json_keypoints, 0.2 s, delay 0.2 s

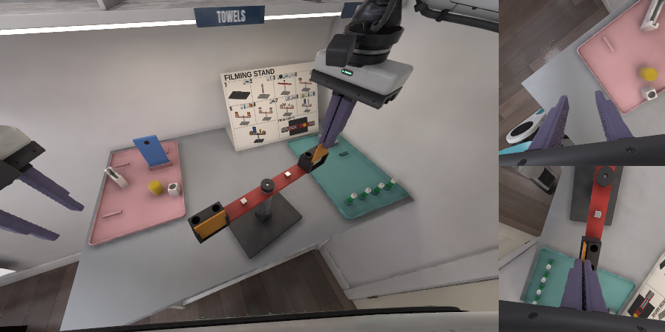R 433 -194 1113, 4 -6 -100, 85 53 1, 2. L 300 340 1057, 0 0 -100, 98 -19 0, 45. Base. Head -3 48. Camera 149 -4 1354, 67 -3 -74, -5 -100 0
{"right": {"points": [427.8, -187.6, 1232.3, 423.3, -200.2, 1112.5, 442.1, -188.5, 1112.6]}, "left": {"points": [299.8, 340.2, 1176.7, 332.0, 334.1, 1056.7, 267.6, 346.3, 1056.7]}, "base": [0.0, 0.0, 0.000], "head": [-0.051, 0.838]}

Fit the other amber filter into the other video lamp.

{"right": {"points": [427.7, -187.4, 1229.9, 423.0, -200.3, 1110.2, 442.4, -188.1, 1110.3]}, "left": {"points": [299.8, 340.3, 1176.6, 332.0, 334.2, 1056.6, 267.6, 346.4, 1056.6]}}
